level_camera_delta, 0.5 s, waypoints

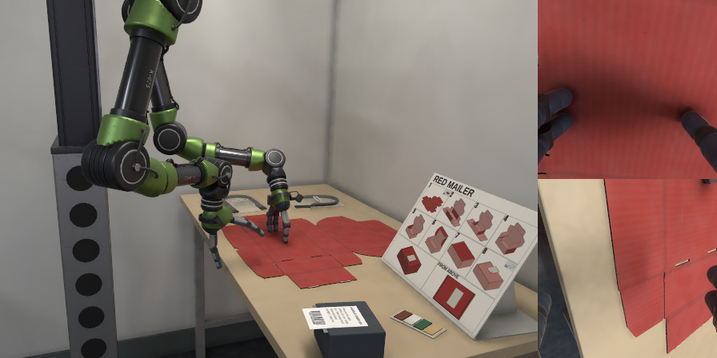R -74 499 1217, 53 82 20, 77 -57 29, 126, tips 0 -75 145, 12 74 147, -12 74 147. L 45 533 1431, 0 100 0, 35 0 -94, 92, tips 0 55 145, 12 -54 146, -12 -54 146. Base. Camera 553, 0 24 97, 100 -2 0

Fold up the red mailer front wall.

R500500500t500500500i500499500m500499500 L500504500t500500500i500501501m500500500 B500500500
